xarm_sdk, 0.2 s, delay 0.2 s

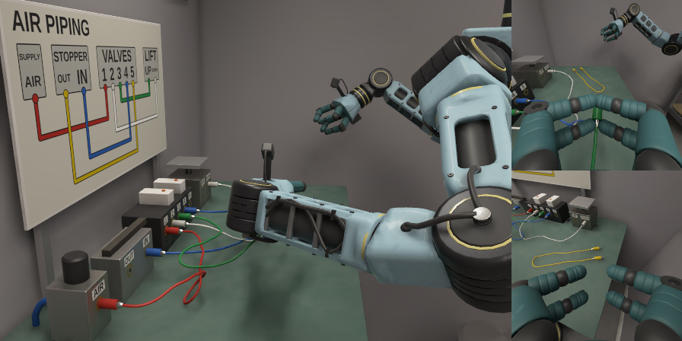R 570 -190 173, 49 66 -57, 80 -60 0, 22, tips 19 -19 109, 19 19 109, -19 19 109, -19 -19 109. L 368 251 126, 47 -86 -22, -88 -48 1, 0, tips 19 3 109, 19 -6 110, -19 -9 111, -19 10 109. Base. Camera -128 888 380, 63 -73 -25, -76 -65 0
right.set_servo_cartesian([569.6, -189.9, 172.7, 179.7, -55.1, 53.7])
right.set_gripper_position(167)
right.move_thumb(18.6, -19.0, 108.9)
right.move_index(18.6, 19.2, 109.3)
right.move_middle(-18.6, 19.5, 108.6)
right.move_ring(-18.6, -18.6, 109.0)
left.set_servo_cartesian([368.3, 250.6, 126.3, 178.4, -77.5, -59.8])
left.set_gripper_position(0)
left.move_thumb(18.6, 3.5, 109.4)
left.move_index(18.6, -6.3, 110.0)
left.move_middle(-18.6, -9.2, 111.0)
left.move_ring(-18.6, 9.8, 109.5)
base.move(0.0, 0.0, 0.0)

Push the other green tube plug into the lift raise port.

right.set_servo_cartesian([569.7, -190.1, 172.4, 179.7, -55.2, 53.7])
right.set_gripper_position(165)
right.move_thumb(18.6, -19.1, 109.0)
right.move_index(18.6, 19.2, 109.2)
right.move_middle(-18.6, 19.5, 108.5)
right.move_ring(-18.6, -19.2, 109.1)
left.set_servo_cartesian([440.0, 188.4, 138.6, 180.0, -78.8, -39.9])
left.move_thumb(18.6, -5.8, 101.7)
left.move_index(18.6, 8.1, 98.0)
left.move_middle(-18.6, 5.8, 98.0)
left.move_ring(-18.6, -3.8, 98.6)
base.move(-0.1, -0.1, 0.0)
